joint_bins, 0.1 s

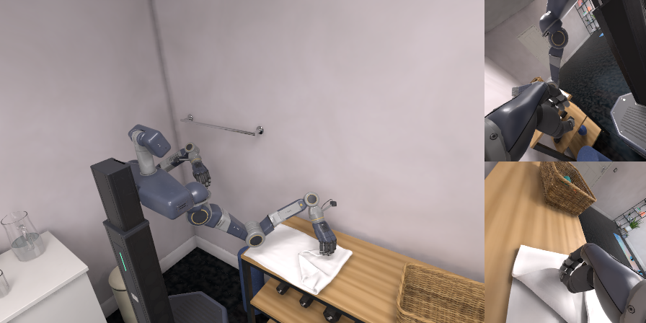R joints 33 53 6 58 -43 -101 71, 443 -613 54, -1 -2 -100, -50 -87 2, 0, tips 16 44 122, 20 59 126, 4 57 124, -13 52 122, -27 54 110. L joints 43 72 -64 96 127 -94 -61, 352 73 215, -17 -29 -94, 47 81 -34, 26, tips 15 -26 124, 21 -67 125, 4 -67 126, -13 -67 122, -28 -70 109. Torso joints 435. Camera -544 -1021 999, 68 60 -42, 63 -78 -8

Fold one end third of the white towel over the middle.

127 128 127 129 127 127 129 0 128 128 128 128 128 128 128 128 128 128 128 128 128 128 128 128 128 128 128 128 128 128 69 128 128 128 128 128 128 128 128 128 128 128 128 128 128 128 128
